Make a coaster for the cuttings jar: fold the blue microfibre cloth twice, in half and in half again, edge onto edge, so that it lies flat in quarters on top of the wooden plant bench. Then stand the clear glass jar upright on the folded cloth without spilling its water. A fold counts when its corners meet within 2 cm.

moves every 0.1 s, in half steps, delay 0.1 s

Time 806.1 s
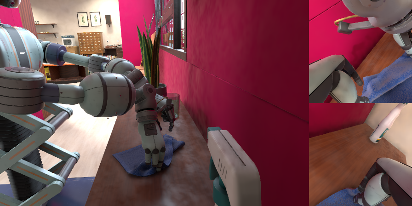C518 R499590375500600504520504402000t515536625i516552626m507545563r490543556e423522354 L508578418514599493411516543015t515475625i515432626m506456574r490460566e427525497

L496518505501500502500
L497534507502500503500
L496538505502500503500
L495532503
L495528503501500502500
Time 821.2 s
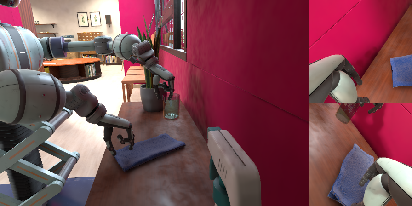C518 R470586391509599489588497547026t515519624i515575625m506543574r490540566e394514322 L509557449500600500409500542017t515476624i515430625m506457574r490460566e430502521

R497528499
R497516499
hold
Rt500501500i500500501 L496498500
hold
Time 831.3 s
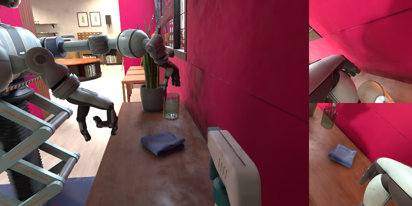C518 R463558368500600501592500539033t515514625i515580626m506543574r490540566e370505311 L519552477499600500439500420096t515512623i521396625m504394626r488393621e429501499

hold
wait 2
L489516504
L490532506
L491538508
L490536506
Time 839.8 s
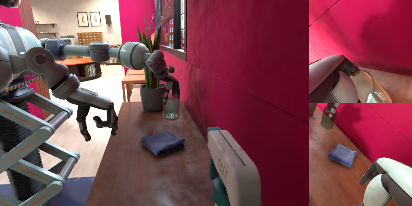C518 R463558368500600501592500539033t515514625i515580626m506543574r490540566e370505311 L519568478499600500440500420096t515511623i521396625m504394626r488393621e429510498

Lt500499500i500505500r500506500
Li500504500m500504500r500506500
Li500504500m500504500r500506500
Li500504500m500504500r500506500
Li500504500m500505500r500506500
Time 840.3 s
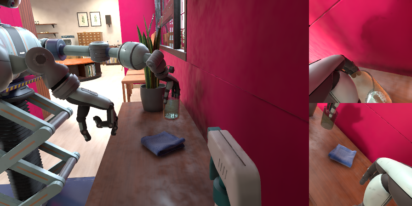C518 R463558368500600501592500539033t515514625i515580626m506543574r490540566e370505311 L519568478499600500440500420090t515508624i521404626m504401626r488404621e429510498

Li500504500m500504500r500506500
Li500503500m500505500r500506500
Li500504500m500505500r499506500
Lm500505500r499506500
Li500499500m500505500r500505500
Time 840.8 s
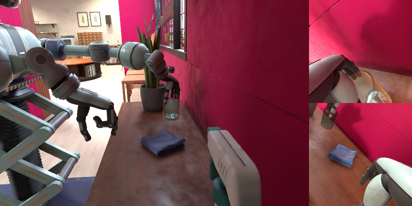C518 R463558368500600501592500539033t515514625i515580626m506543574r490540566e370505311 L519568478499600500440500420085t515508624i521409626m504408626r488412621e429510498

Lt500488502i500504500m500502499r500499500
Lt501474503i500511500m500505499
Lt501462501i500518499m500508499
Li500520499m500511499
L489484502t501469499i499523499m501515499r500502500
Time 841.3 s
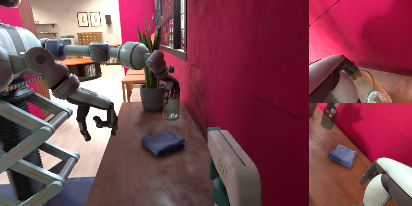C518 R463558368500600501592500539033t515514625i515580626m506543574r490540566e370505311 L519568478499600500439500420077t515501625i521409625m504408625r487413621e429510498

L488468500i499524499
L487452494
L485446490r501506500
L485454486500506500500
L486470480500514500500
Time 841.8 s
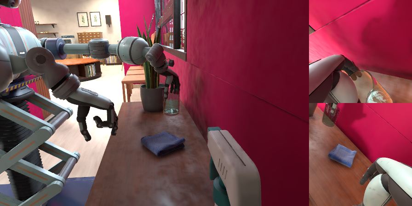C518 R463558368500600501592500539033t515514625i515580626m506543574r490540566e370505311 L519560476499600500440500420075t515500625i521409625m504409625r487414621e430505498

L486484473499520498500
L483490464499526498500t500469499r500503500
L481494456500532500500
L481496448498534501500
L483496447498534501500
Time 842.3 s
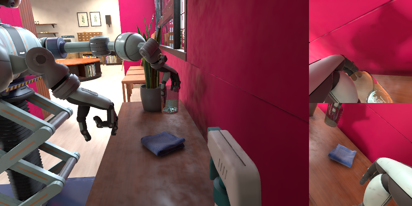C518 R463558368500600501592500539033t515514625i515580626m506543574r490540566e370505311 L517556467500600500424500435075t516500625i521410626m504409626r487415622e430503503

L483496447500536500500
L483496447499536498500
L483496447499536498500
L483496447500534500500
L483496447498534501500
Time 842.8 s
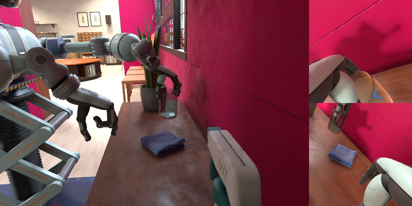C518 R463558368500600501592500539033t515514625i515580626m506543574r490540566e370505311 L513556451500600500406500467075t516500625i521410626m504409626r487415622e430504503

L484496446498536501500t499469500
L483494447500536500500
L482496446499536498500
L482496446499536498500
L483496447500534500500
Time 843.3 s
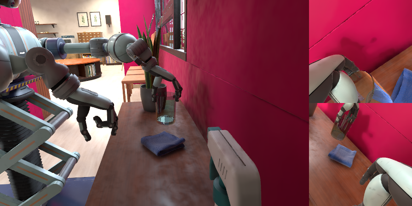C518 R463558368500600501592500539033t515514625i515580626m506543574r490540566e370505311 L510556436500600500400500501075t515500625i521410626m504409626r487415622e430505499

L484496449498534501500
L482496450498534501500
L482494455500532500500e491508461
L483496459500528500500e492502456
L487496466499522498500e490504464
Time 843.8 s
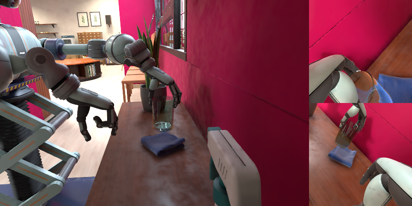C518 R463558368500600501592500539033t515514625i515580626m506543574r490540566e370505311 L507556423499600500404499529075t515500625i521410626m504409626r487415622e429506494

L486498469499514498500
L486504469500508500500
L486506469
L486506476
L487502487
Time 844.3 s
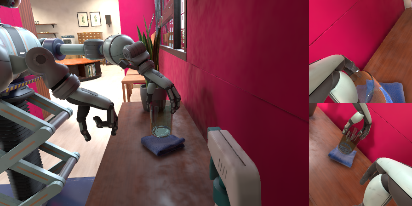C518 R463558368500600501592500539033t515514625i515580626m506543574r490540566e370505311 L505558413500600500409500541076t515500625i521410626m504409626r487415622e427507485

hold
hold
hold
hold
hold
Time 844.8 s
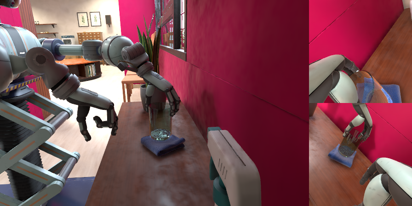C518 R463558368500600501592500539033t515514625i515580626m506543574r490540566e370505311 L505558411500600500409500541076t515500625i521410626m504409626r487415622e426507484

hold
L496506500t501469500
L496516498
L493516497
L493510500
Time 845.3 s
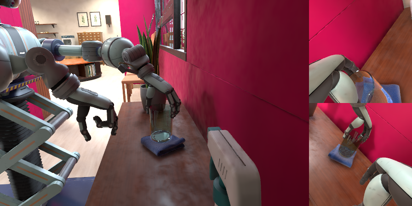C518 R463558368500600501592500539033t515514625i515580626m506543574r490540566e370505311 L505561411500600500409500541076t515500625i521410626m504409626r487415622e426509482

L493506504
L493506504
hold
hold
hold
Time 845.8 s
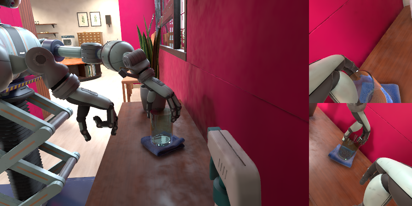C518 R463558368500600501592500539033t515514625i515580626m506543574r490540566e370505311 L505563410500600500409500541076t515501625i521410626m504409626r487415622e425510481

L490500503t500485501i499511500m500507499r500502500
Lt500501500i500501500m500501500r500501500
Li500499500m500499500r500499500
hold
Lt500499500i500499500m500499500r500498500
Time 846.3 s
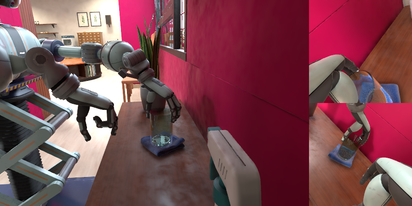C518 R463558368500600501592500539033t515514625i515580626m506543574r490540566e370505311 L505564410500600500409500541080t515503624i521409625m504408626r487415622e425510481

Lt500500501i500499500m500499500r500498500
Lt500504500i500495500m500495500r500495500
Lt500508498i500488499m500488499r500488500
Lt500508498m500488500r500488500
Li500494500m500493500r500488500
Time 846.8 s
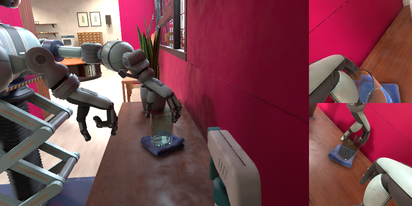C518 R463558368500600501592500539033t515514625i515580626m506543574r490540566e370505311 L505564410500600500409500541095t515509624i521399625m504399625r487405622e425510481

Lt500502500i500499500r500492500
Lt500498501
L493484504
L493464504t501499501
L493446504t500496501i500501500m500501500
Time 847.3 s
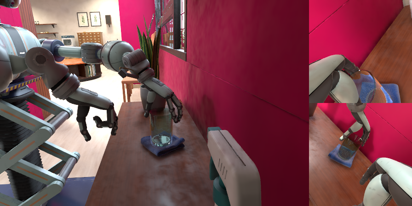C518 R463558368500600501592500539033t515514625i515580626m506543574r490540566e370505311 L505563410500600500409500541096t515512623i521398625m504395626r487395622e425510481

L490438503t500489503i500503501m500504500
L483436510t500499500i500497499m500501500
L469436518e509468532
L456438528m500498500
L443438536
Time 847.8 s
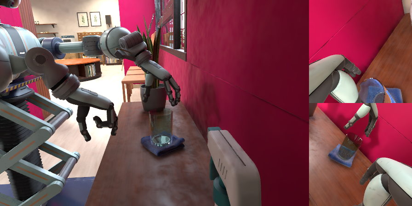C518 R463558368500600501592500539033t515514625i515580626m506543574r490540566e370505311 L503547412500600500409500541095t515508624i521399626m504397626r487395622e427501487

L443448536
L454460528
L470476516
L485490506
hold
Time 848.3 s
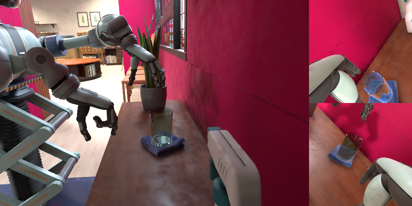C518 R463558368500600501592500539033t515514625i515580626m506543574r490540566e370505311 L491535419500600500409501541096t515511623i521398625m504396626r487395622e429494503

hold
hold
hold
hold
hold
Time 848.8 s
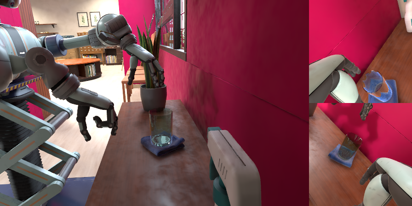C518 R463558368500600501592500539033t515514625i515580626m506543574r490540566e370505311 L491535420500600500409500541096t515511623i521398625m504396626r487395622e429494504

hold
hold
hold
hold
hold
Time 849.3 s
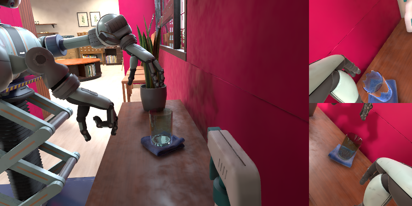C518 R463558368500600501592500539033t515514625i515580626m506543574r490540566e370505311 L491535420500600500409500541096t515511623i521398625m504396626r487395622e429494504

hold
hold
hold
hold
hold
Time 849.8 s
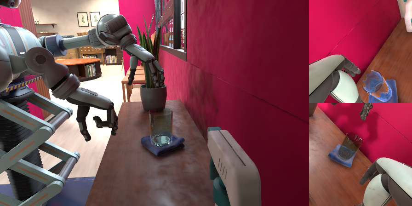C518 R463558368500600501592500539033t515514625i515580626m506543574r490540566e370505311 L491535420500600500409500541096t515511623i521398625m504396626r487395622e429494504

done
